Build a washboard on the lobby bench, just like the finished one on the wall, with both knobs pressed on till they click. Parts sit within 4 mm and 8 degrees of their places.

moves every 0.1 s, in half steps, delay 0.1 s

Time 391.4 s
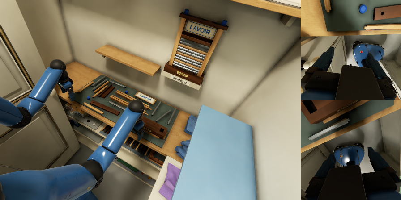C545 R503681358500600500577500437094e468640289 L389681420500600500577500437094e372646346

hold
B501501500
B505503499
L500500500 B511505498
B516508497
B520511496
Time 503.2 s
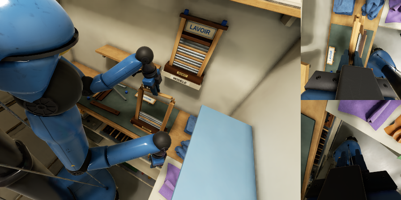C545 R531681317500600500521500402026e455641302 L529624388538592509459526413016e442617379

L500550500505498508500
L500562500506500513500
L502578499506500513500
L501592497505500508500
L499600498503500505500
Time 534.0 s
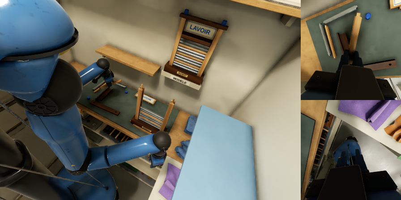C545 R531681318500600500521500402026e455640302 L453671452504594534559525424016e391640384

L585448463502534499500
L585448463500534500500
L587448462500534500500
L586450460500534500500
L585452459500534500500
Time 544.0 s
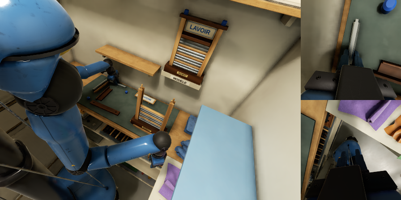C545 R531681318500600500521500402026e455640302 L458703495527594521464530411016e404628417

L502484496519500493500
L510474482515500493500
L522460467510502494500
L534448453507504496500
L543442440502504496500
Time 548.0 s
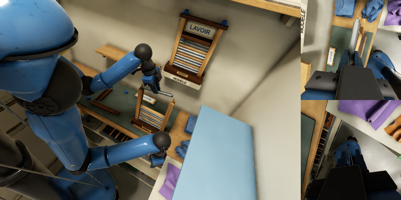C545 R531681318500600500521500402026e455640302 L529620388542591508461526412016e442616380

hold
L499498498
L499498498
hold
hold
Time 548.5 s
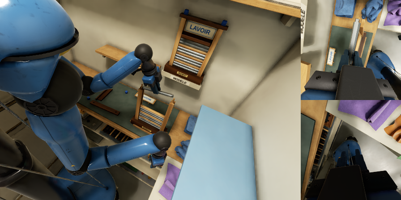C545 R531681317500600500521500402026e455640302 L529620388542591508461526412016e442616380

hold
L500510500501502502500
L497524499501502506500
L497532499503500508500
L500536500503500505500
L500542500504500507500
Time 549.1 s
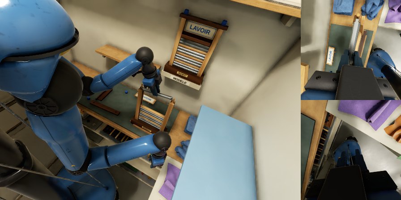C545 R531681318500600500521500402026e455640302 L529624388538592508459525412016e442617379

L500550500506500510500
L502566499506500513500
L501584497506500513500
L500588500505500508500
L500582500
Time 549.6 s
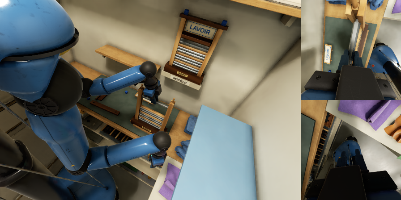C545 R531681318500600500521500402026e455640302 L529642388529595513456525414016e440619378

L497562499
L497540499499500498515
L498520501499500498508
hold
hold
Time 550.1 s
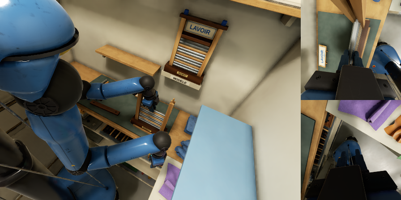C545 R531681318500600500521500402026e455640302 L529657388528595514456526414016e436622377

L500500500500500500500
hold
hold
hold
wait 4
L488476484
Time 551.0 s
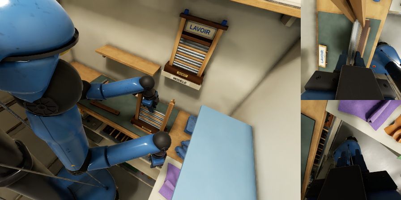C545 R531681317500600500521500402026e455640302 L529657388528595514456526414024e436622377

L473458468500500500495
L455470450502496499500
L438492447502488499500
L422516478504478500500
L413534519504470500500
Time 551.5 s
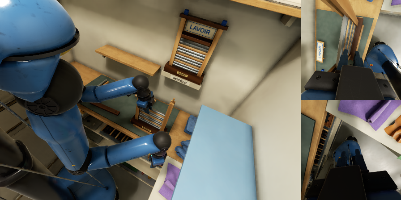C545 R531681318500600500521500402026e455641302 L520651379528595516460527412019e430626373

L411540546503468498500
L415538560503466498500
L419536567502466499500
L424534571500468500500
L430532572500470500500
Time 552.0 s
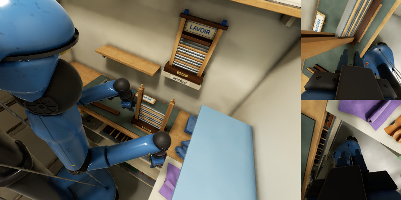C545 R531681318500600500521500402026e455640302 L496661391523594527489530405019e409636376

L432532576500470500500
L433530577500470500500
L434528579500470500500
L435530581500470500500
L435530581500472500500
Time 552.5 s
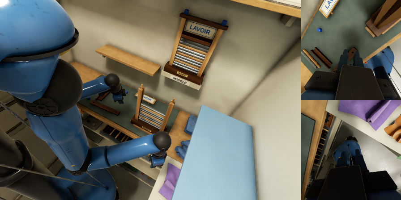C545 R531681317500600500521500402026e455640302 L477669412515594531517529406019e394640379

L437530580500472500500
L437530580498472501500
L435530581498470501500
L437530580498470501500
L437530580500472500500
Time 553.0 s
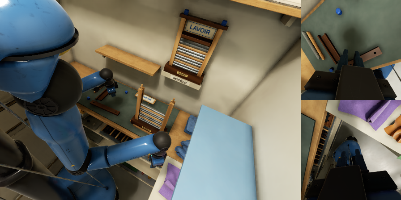C545 R531681317500600500521500402026e455640302 L459678435506594533542527414019e387640379

L437530580500470500500
L437530580498470501500
L438530581499470503500
L438530581501468502500
L439530580500468500500
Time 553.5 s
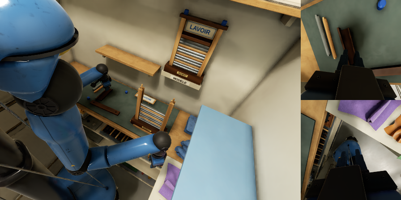C545 R531681317500600500521500402026e455640302 L442687458496595531565526429019e388640383

L441528582498468501500
L443528583498466501500
L453524572500470500500
L464518556501478502500
L482508532501488502500
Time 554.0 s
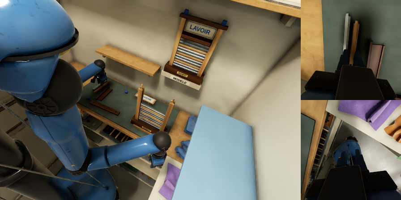C545 R531681318500600500521500402026e455640302 L426695479487595527584525452019e392638395

L495500510
L500498500
hold
hold
hold
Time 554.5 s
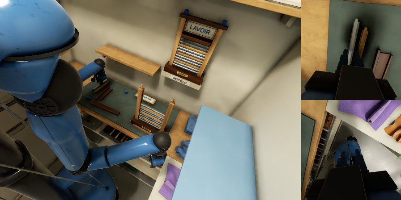C545 R531681317500600500521500402026e455640302 L423696483485595527586526456019e393637398

hold
L501500502
hold
hold
hold
L498512504
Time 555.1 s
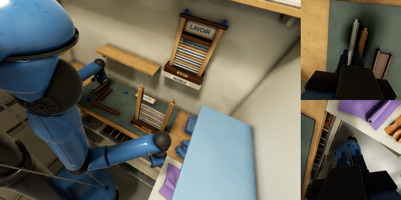C545 R531681318500600500521500402026e455640302 L424696484485595527586526456019e393637398

L495526508500498500500
L494532509
L495532510
L495520508
hold
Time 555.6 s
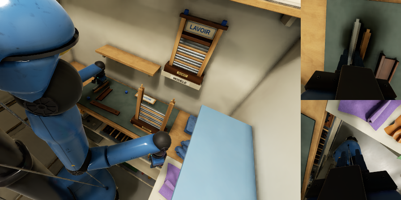C545 R531681318500600500521500402026e455640302 L423703486485595527586526457019e394636400

hold
L501500497502500499481
hold
L500500500
hold
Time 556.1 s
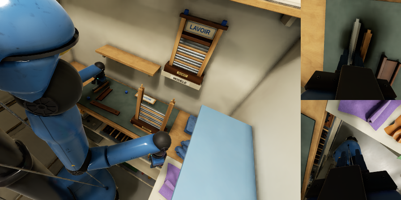C545 R531681318500600500521500402026e455640302 L422704486485595527587526457017e394636400

hold
hold
L507476493499506498500
L517452482499510498500
L534442464499518498500
L549440450500524496500
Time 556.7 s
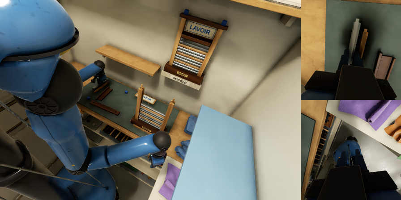C545 R531681318500600500521500402026e455640302 L424699484487595528585525454016e393637398

L556440446500528496500
L559444447501528497500
L552456455501524497500
L541468467501520497500
L522482482
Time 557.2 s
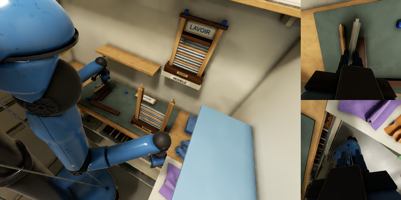C545 R531681317500600500521500402026e455640302 L439683470497595530572523435016e392639390

L507494493
hold
hold
L521482484502510499500
L544466468502520499500
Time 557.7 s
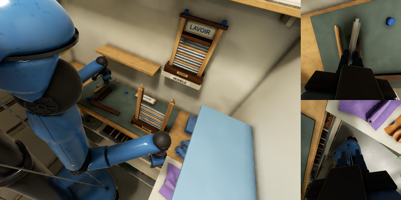C545 R531681318500600500521500402026e455640302 L442681468499595530569523431016e392639389

L560456453502526499500
L570450446501530497500
L575448446501532497500
L576448448501534497500
L577448449501534497500
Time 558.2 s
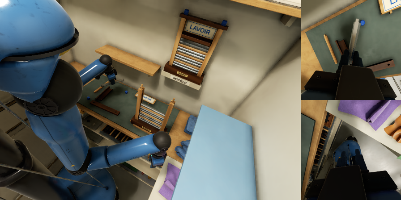C545 R531681317500600500521500402026e455640302 L458669455508595531550523417016e395639388

L577450449502532499500
L578450451503532498500
L578448451501534497500
L577448449501534497500
L578450451502532499500
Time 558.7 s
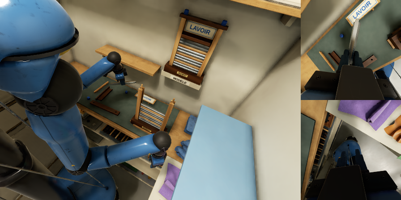C545 R531681318500600500521500402026e455641302 L480655441519594528521524405016e406636390

L580450450502532499500
L579448448501532497500
L577448449501530497500
L576448448501530497500
L574448444500530496500
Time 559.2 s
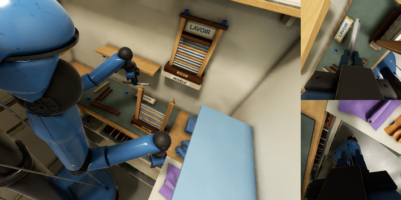C545 R531681318500600500521500402026e455640302 L501641427529593523492526404016e422629391

L573450443500528496500
L571450439500526496500
L567450434497522495500
L562454430497520495500
L556458424499518494500
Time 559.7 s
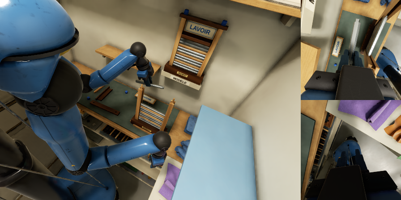C545 R531681318500600500521500402026e455640302 L521627410536592513469526408016e437620388

L544464423497512492500
L528474428497508495500
L503488444498504497500
L484500463
L484504482
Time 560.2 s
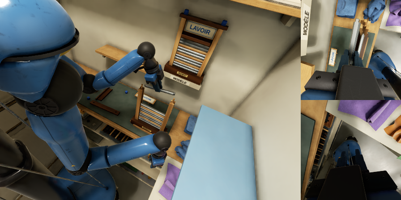C545 R531681317500600500521500402026e455640302 L531619391542591508460526412016e444615381

hold
hold
hold
L500514500502500503500
L500528500504500507500
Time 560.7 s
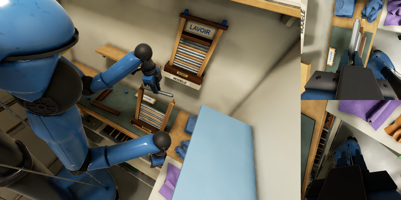C545 R531681318500600500521500402026e455640302 L529620388542591507460525412016e442616380

L500536500504500507500
L500542500504500507500
L500556500506500510500
L500570500507500515500
L499584498506500513500
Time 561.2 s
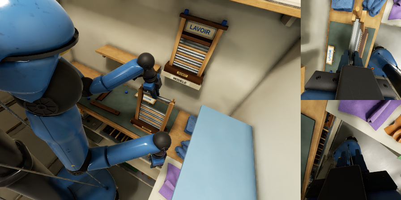C545 R531681318500600500521500402026e455640302 L529631388535593512458526413016e441618379

L501592497505500508500
L500576500
L498550501500500500515
L498524501499500498508
hold
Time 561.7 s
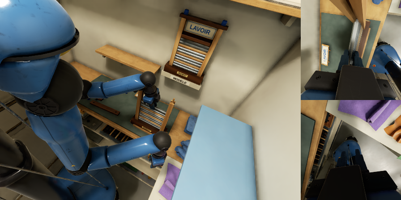C545 R531681317500600500521500402026e455640302 L530652388528595515456526414016e437621377

L500498500500500500500
hold
hold
hold
hold
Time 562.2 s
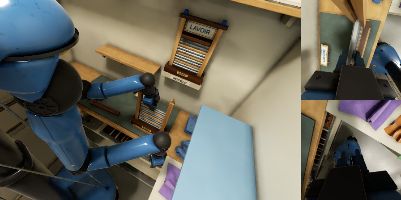C545 R531681317500600500521500402026e455640302 L530653388528595515457526414024e437621377

L480482487499498498500
L459466469499494494500
L436476455496486490500
L417494446491480489500
L407506461485476491500
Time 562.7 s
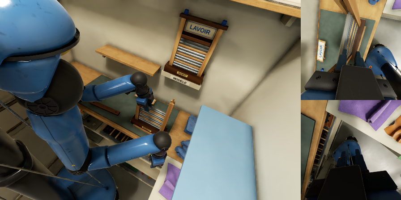C545 R532681318500600500521500402026e455640302 L519648381532594515465526410024e430626375

L404514487481472496500
L411526523479470501500
L418538554481470507500
L425546568485470510500
L430548572489472512500
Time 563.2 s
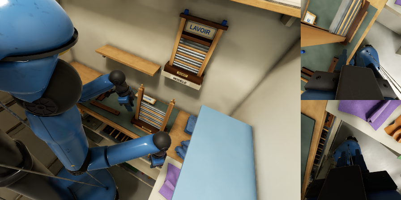C545 R531681318500600500521500402026e455640302 L495655385530595507491510401024e409636377

L432548576493472511500
L434550575496472512500
L435550576499472513500
L434548579500472512500
L435546581502470511500
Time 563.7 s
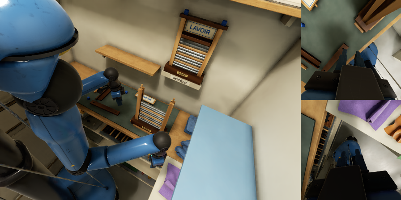C545 R531681317500600500521500402026e455640302 L476669407517598508517505402024e396639380

L435544581504468510500
L435542581505468508500
L436540583505468508500
L437540584507468507500
L438538586509468506500
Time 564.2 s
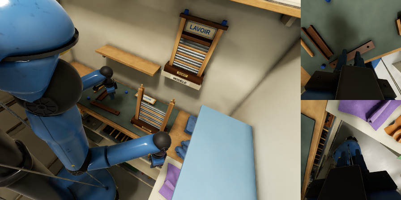C545 R531681317500600500521500402026e455640302 L458681430506599514545510411024e389640381

L439534588509466506500
L440532589509466506500
L441532591510466505500
L441528591512464504500
L442524593512464504500
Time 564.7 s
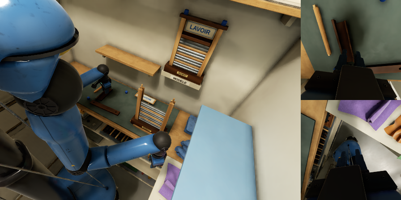C545 R531681318500600500521500402026e455640302 L441691454495598521571519432024e389640384

L445524593512466504500
L455518583511470503500
L465512564508476502500
L480506536506486501500
L494500513
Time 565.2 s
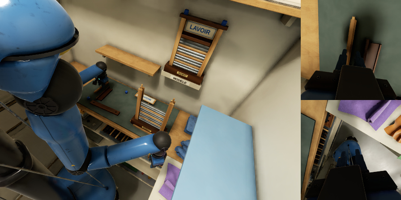C545 R531681318500600500521500402026e455640302 L429696476486595526586525456024e392638393

hold
hold
hold
hold
L499516506
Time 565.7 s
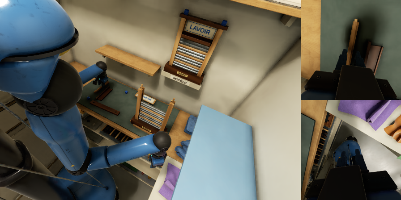C545 R531681317500600500521500402026e455640302 L428696476485595527586526456024e393638394

L495530510
L494532509
L495528508
L496516505
L498504501
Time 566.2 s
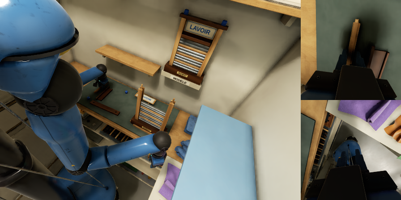C545 R531681318500600500521500402026e455640302 L427704479485595527586526456024e393637396

hold
L499500498500500500476
hold
L500500500
hold
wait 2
